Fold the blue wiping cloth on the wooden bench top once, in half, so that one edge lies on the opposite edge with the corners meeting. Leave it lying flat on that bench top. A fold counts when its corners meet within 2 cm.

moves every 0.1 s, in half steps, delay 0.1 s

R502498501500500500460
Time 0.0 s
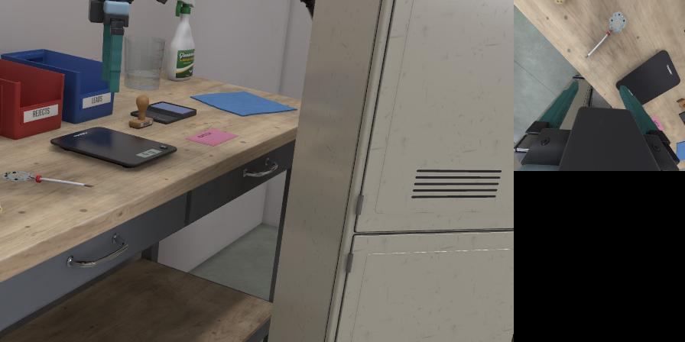C518 R439576563500600500468500595080e516505609

R504498518500504500460
R511498546500508500460
R518498574500514500460
R523498593500518500467
R524498602500518500500
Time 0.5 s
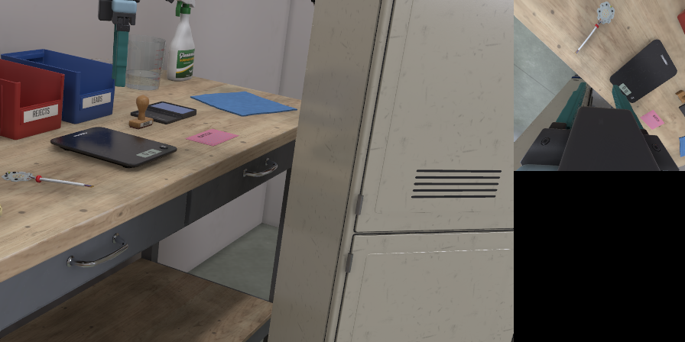C518 R442576574500600500475500597046e521502613

R525498604500518500500
R524498602500520500500
R524498602500520500500
R524500602500520500500
R525498604500520500500
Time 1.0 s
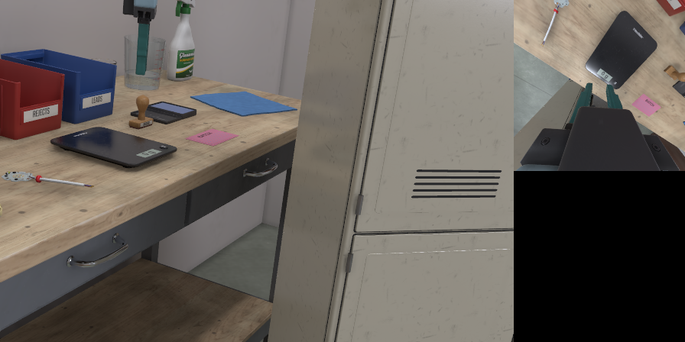C518 R448576601500600500493500600026e533497623

R526498602501518498500
R526498602503518499500
R524500602502520501500
R524500602500520500500
R523500603501520498500
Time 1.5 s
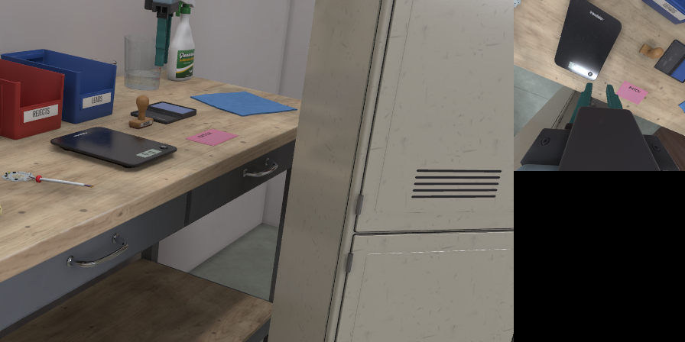C518 R454576629500600500511500599026e542494628

R523498603500520500500
R526500602502518501500
R526502602502518501500
R524502602500520500500
R524500602501520498500
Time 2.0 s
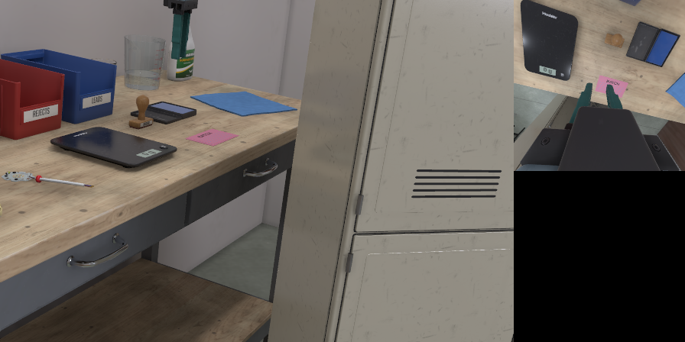C518 R460576657500600500529501596026e545494632

R524502602501520498500
R524502602502520501500
R524504602502518501500
R524504602500518500500
R524506602500520500500
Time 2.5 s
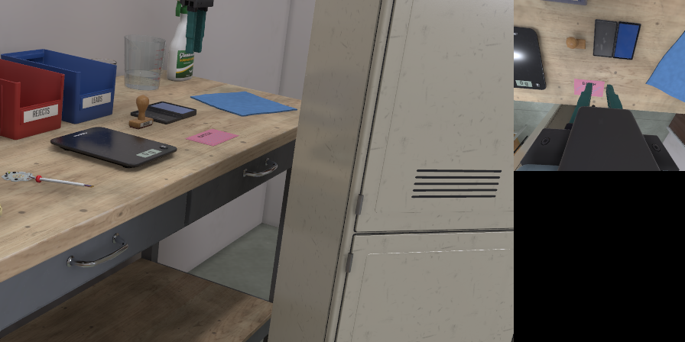C518 R466577684500600500545500589026e542494637

R526508602502520501500
R524510602502520501500
R524512602500520500500
R524516600500518500500
R524522600502518501500
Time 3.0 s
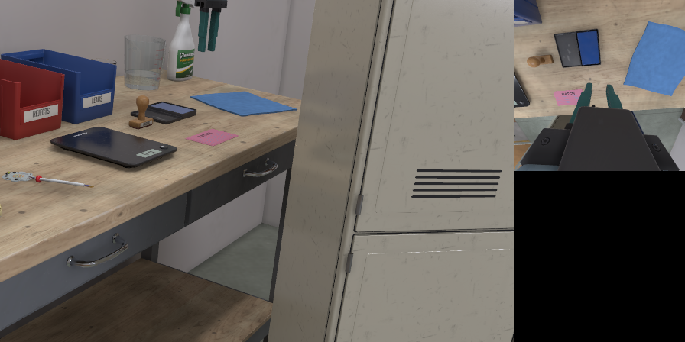C518 R472580712500600499561501579026e533498646

R521530596502518501500
R521542592502518501500
R518554576500514500500
R516562557
R510556533
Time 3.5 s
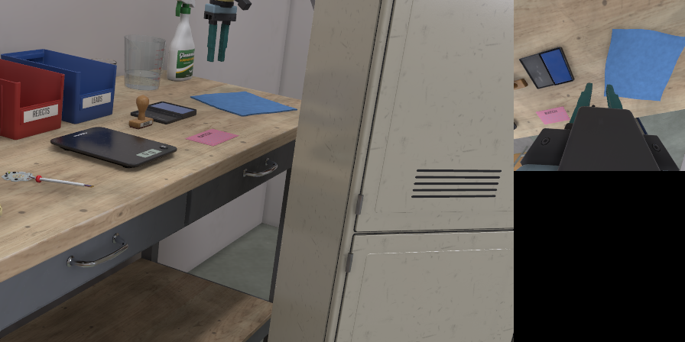C518 R478591735500600499572501570026e523505660

R504540514
R501526504
R502516501
R500508500
hold
